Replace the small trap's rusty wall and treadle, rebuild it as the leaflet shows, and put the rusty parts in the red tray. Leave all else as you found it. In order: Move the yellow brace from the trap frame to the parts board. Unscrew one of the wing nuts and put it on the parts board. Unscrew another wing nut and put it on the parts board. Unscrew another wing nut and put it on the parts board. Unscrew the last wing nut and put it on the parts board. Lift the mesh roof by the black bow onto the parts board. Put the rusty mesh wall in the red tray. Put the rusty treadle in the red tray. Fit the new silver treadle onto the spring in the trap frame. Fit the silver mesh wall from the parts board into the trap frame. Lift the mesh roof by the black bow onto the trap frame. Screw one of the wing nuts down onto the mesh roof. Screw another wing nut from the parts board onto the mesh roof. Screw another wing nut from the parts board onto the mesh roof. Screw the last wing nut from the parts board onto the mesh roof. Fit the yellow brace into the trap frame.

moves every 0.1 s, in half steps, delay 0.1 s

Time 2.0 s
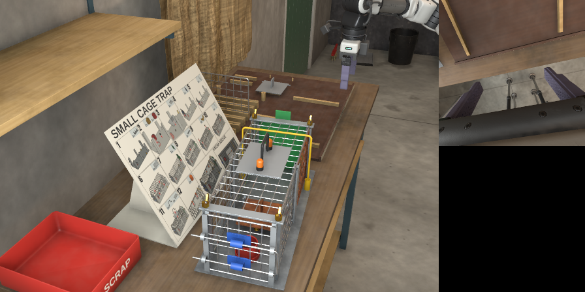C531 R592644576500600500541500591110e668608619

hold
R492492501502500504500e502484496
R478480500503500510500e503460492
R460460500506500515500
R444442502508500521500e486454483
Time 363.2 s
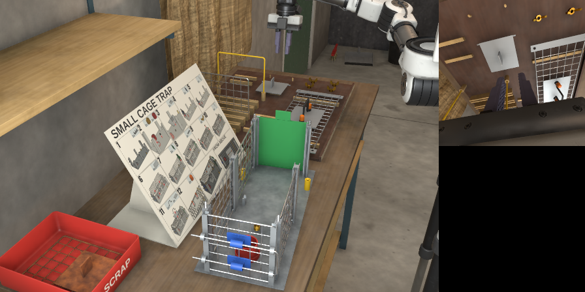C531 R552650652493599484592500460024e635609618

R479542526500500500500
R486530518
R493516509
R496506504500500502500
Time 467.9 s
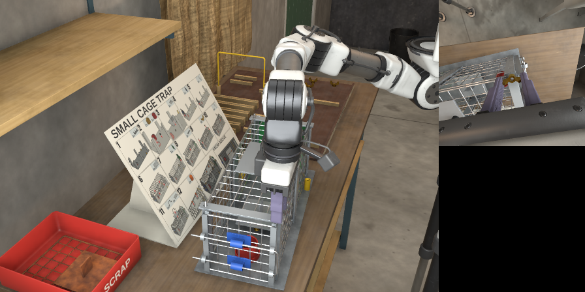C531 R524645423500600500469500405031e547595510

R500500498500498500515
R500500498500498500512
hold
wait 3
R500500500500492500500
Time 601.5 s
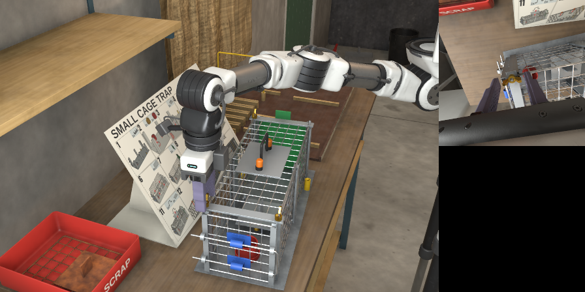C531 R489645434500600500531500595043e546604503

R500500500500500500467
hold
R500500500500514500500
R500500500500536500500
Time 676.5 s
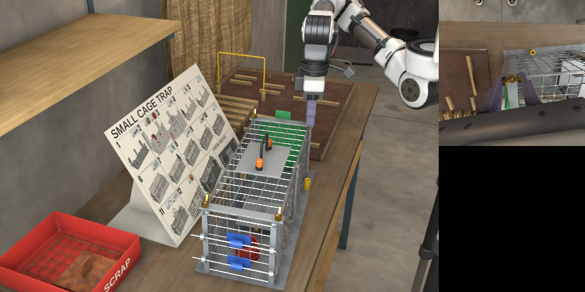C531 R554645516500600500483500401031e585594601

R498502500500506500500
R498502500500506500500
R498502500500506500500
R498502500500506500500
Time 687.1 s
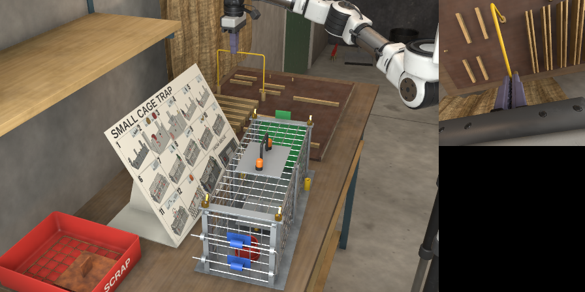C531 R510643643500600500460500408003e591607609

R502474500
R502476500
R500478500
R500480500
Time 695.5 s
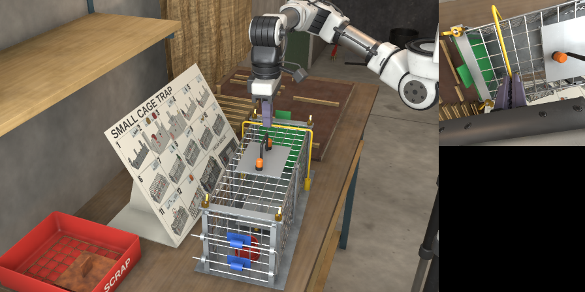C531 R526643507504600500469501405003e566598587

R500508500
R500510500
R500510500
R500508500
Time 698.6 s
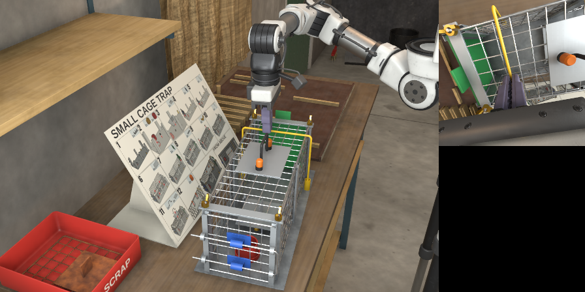C531 R526647508505600500469501405003e566600587

hold
hold
hold
hold
hold
R500498498
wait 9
R500496496
hold
hold
hold
R500494498
hold
hold
hold
R502496498498500500532
hold
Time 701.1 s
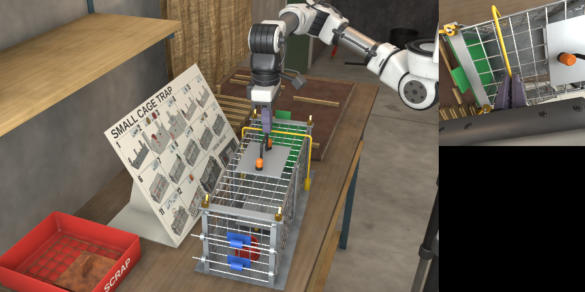C531 R526647508505600500469501405003e566599587

R502498498
hold
hold
hold
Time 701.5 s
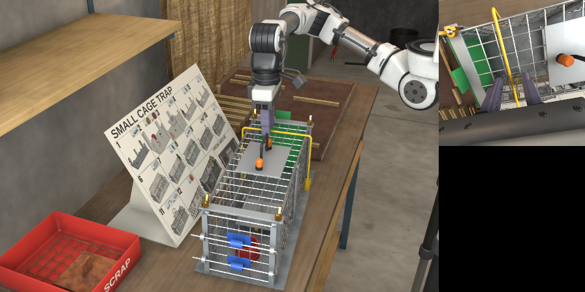C531 R527646508505600499469501405035e566599587

hold
R500484500
R500464500
R500442500
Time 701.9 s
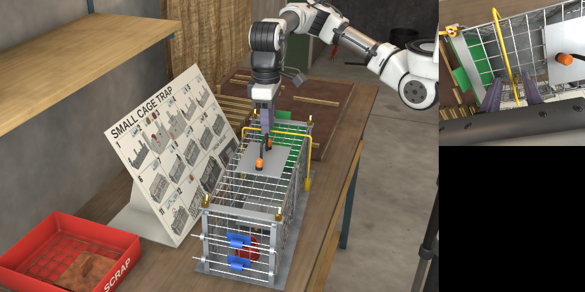C531 R527645508505600499469500405035e566599587

R500428500
R498420498500500502500
R497416494
R499416490502498502500
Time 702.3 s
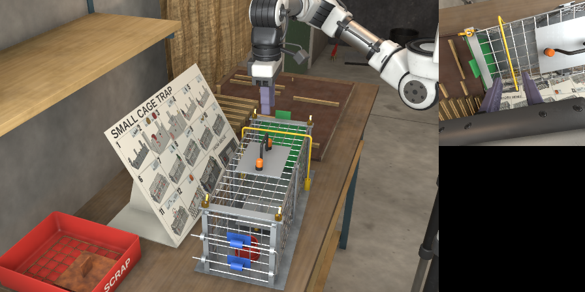C531 R526630507504600499469500405035e567593585

R499418490502498504500
R501418492500500504500e503466475
R501420492
R501426492500500502500
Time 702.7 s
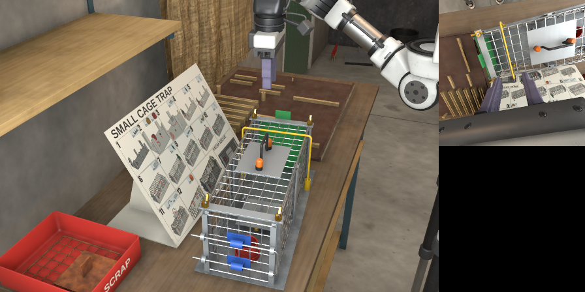C531 R526612506502600499469500405035e568584580

R499436492
R499450494500500502500
R500466496500500502500
R500482498
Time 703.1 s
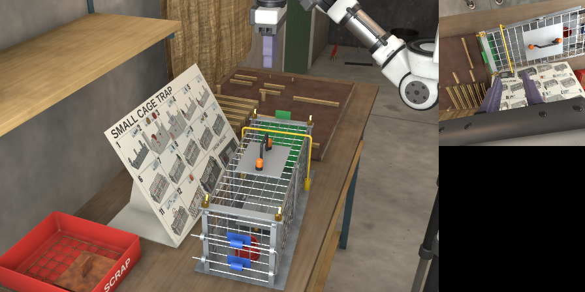C531 R526600504501600500469500405035e569578575

R500494500
hold
hold
hold
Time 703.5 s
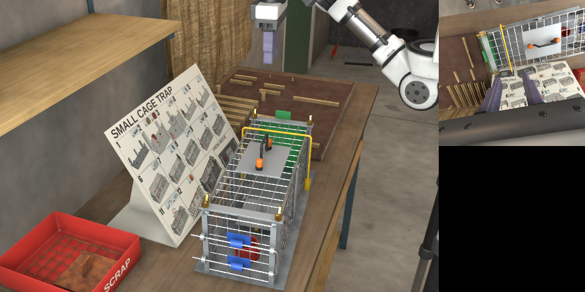C531 R526599504500600500469500405035e569577574

hold
hold
hold
hold
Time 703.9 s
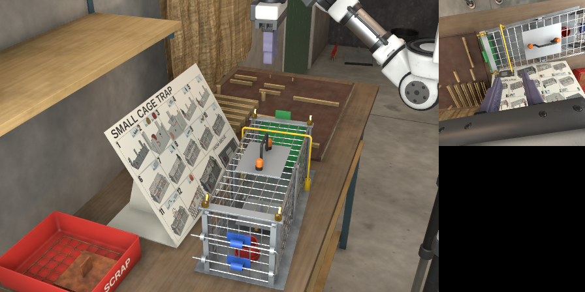C531 R526599504500600500469500405035e569577574

hold
hold
hold
hold
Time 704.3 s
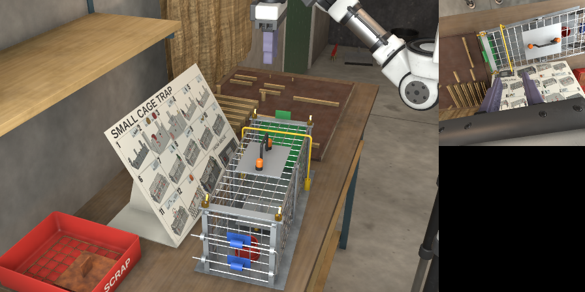C531 R526599504500600500469500405035e569577574

done
